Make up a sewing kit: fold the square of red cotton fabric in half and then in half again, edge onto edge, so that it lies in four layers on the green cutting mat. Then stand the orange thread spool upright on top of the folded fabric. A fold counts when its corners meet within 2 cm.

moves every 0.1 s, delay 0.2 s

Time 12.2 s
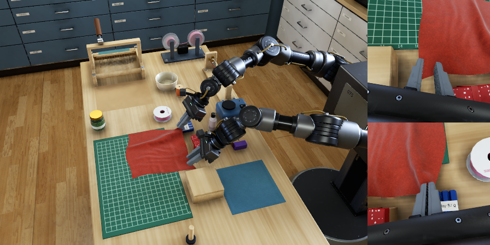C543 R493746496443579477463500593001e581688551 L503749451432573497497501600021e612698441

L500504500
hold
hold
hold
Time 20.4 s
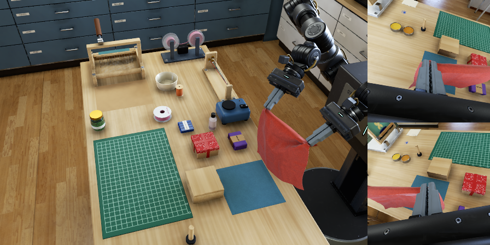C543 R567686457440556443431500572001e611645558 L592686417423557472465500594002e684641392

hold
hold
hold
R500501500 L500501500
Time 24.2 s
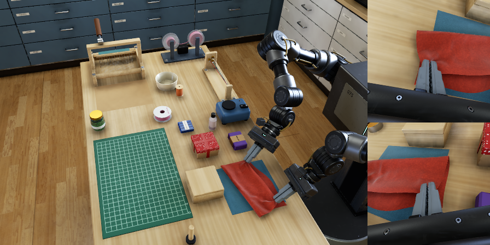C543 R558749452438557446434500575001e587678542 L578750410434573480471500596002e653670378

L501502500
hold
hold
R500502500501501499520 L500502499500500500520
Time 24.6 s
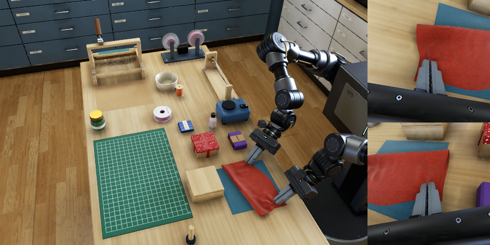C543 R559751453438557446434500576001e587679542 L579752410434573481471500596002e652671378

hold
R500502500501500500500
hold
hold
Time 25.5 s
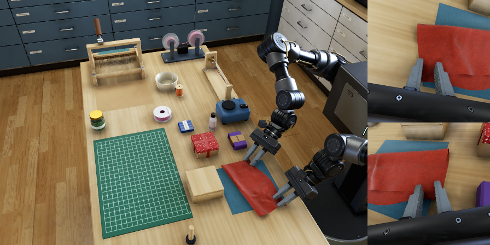C543 R560752453437557447435500576021e587679541 L579752410434573480471499596022e652671378

R501473493500502500500 L504470497
R501474482500504501500 L505465490500499500500
R497480465499508502500 L507465478499497500500
R495485453499511502500 L508467467499496501500e534491485
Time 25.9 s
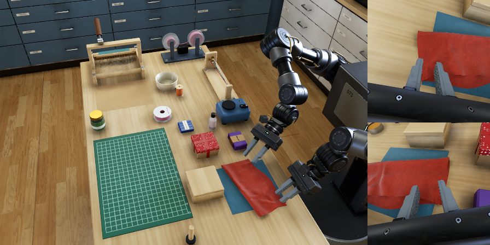C543 R560742450436557448437500578034e592672539 L581741408434573480471500596022e659666377

R498491456499511502500 L510471460500496501500e536497481
R501496465499509502500 L511474455500495501500e536503479
R503501475499506502500 L512477451499494501500e534507479
R502505480499505502500 L511481449499493501500e532510480
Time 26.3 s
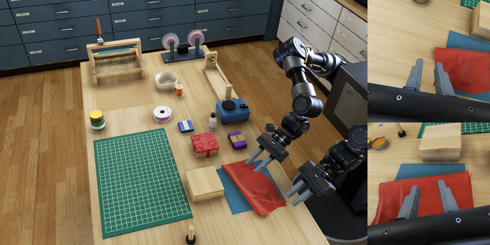C543 R559738433428555457449500586034e601674518 L585729392435572476465500594022e673664370

R502505485 L509485454499494501500e526509485
R502504489499502501500 L507490466500496501500
R501502496 L503494482
L501498495499499500500
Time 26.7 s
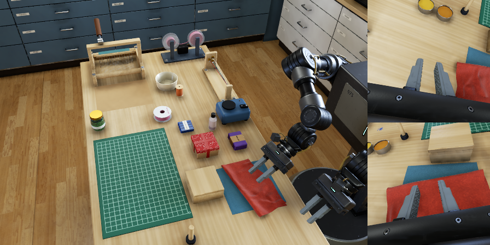C543 R560740426425553460453500588034e606678509 L589722373436571471458499591022e685668363

R500500501500500500500 L500500500499499500500
hold
hold
R498508498500501501500
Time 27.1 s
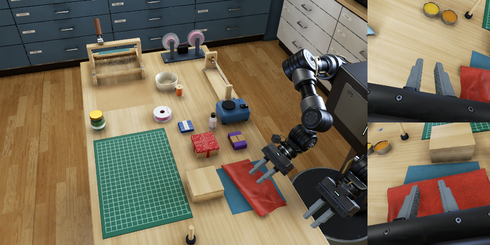C543 R560740426425553461454500589034e606678509 L589722373436571469457500590022e685669363

R495516497499501502500e496516493
R494522496499501502500e491524495
R494522497499501502500e489527497
R496519498e491523498
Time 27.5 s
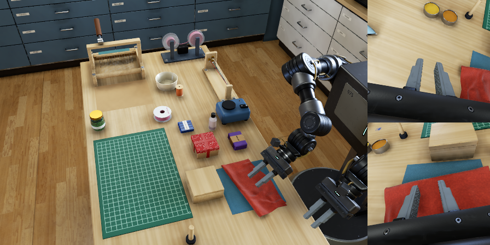C543 R558746425423551461455500589034e605684507 L589722372436571469457500590022e685669363

R498515500e493516500
R499508501e496509499
hold
hold
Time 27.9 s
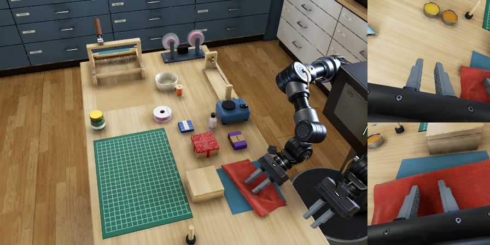C543 R557751424422550461455500589034e602691506 L589722373436571469457500590022e685669363

hold
R500502501500500499497
hold
hold
R500502500501500499497
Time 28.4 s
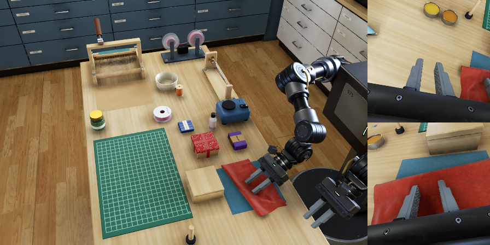C543 R557751424422549461455500589031e601691506 L589722373436571469457500590022e685669363

hold
R500502500500500500497
hold
R500502500500500499497
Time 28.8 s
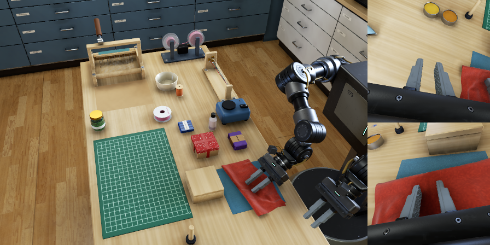C543 R557751424422549461455500589026e602691506 L589722373436571469457500590022e685669363

hold
R500503500501500499497
hold
R501502500500500500497
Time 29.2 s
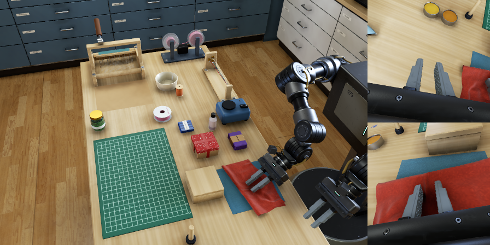C543 R557751424422549461455500590020e602691506 L589722373436571469457500590022e685669363

hold
R500503500501500499497
hold
R500502499500499499497
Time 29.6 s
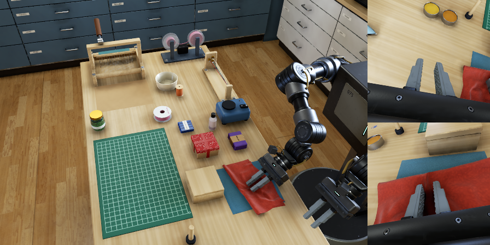C543 R557751424422549461456500590015e602691506 L589722373436571469457500590022e685669363

hold
R500502500500500499497
hold
R501503500501500499497
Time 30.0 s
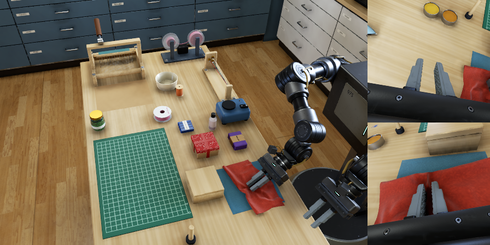C543 R557751424422549461455500589009e601691506 L589722373436571469457500590022e685669363

hold
hold
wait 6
R500497500
R500491500
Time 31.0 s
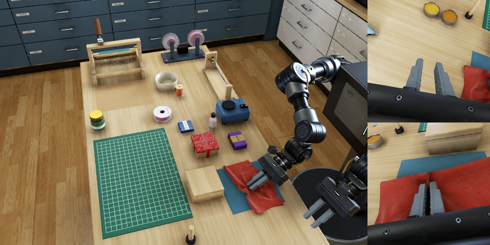C543 R557751424422549461455500589007e602691506 L589722373436571469457500590022e685669363

R500482500500500500500
R501477500
R501480500
R500485500
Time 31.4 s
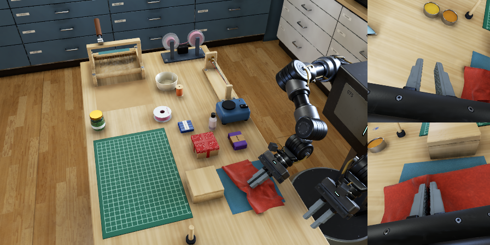C543 R557745424422550461455500589007e602687507 L589722373436571469457500590022e685669363

R500492500
hold
hold
hold
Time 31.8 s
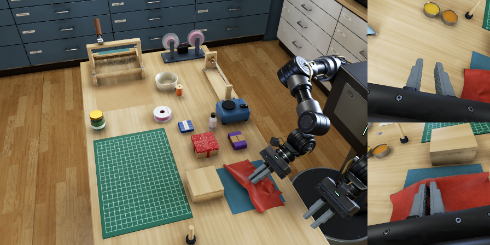C543 R557741424422550461455500589007e603685508 L589722373436571469457500590022e685669363

hold
R500505500
R500512500
R500518500
R500522500
R500520500
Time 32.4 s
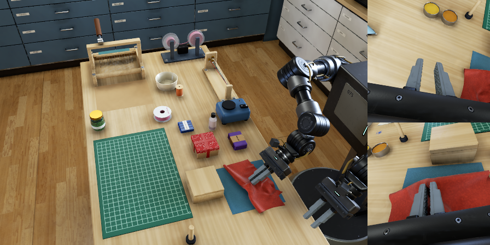C543 R557744424422550461455500589007e602688507 L589722373436571469457500590022e685669363

R500515501
R500508501
hold
hold
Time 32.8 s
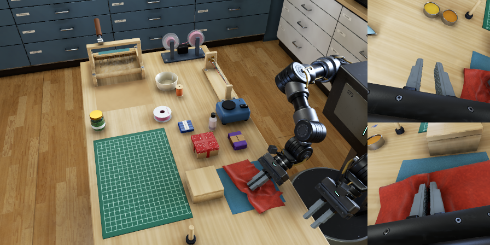C543 R557751424422549461455500589007e601691506 L589722373436571469457500590022e685669363

hold
hold
R500502500500500499536
hold
hold
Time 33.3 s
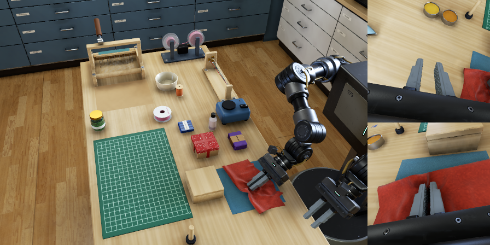C543 R557751424422549461455500589016e601691506 L589722373436571469457500590022e685669363

hold
hold
hold
hold
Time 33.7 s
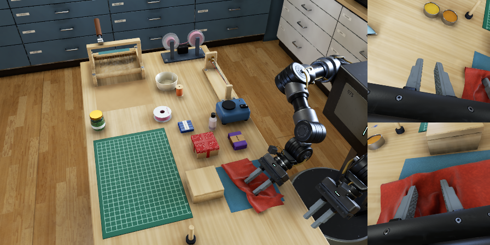C543 R557751424422549461455500589042e601691507 L589722373436571469457500590022e685669363

hold
R500492501 L500503507500501499500
R502481502501500499500 L500506514501503499500
R504472508501499498500 L502510522501504498500
R507473515502497497500 L504513527501506497500
R510476530504493494500 L505517533501507496500
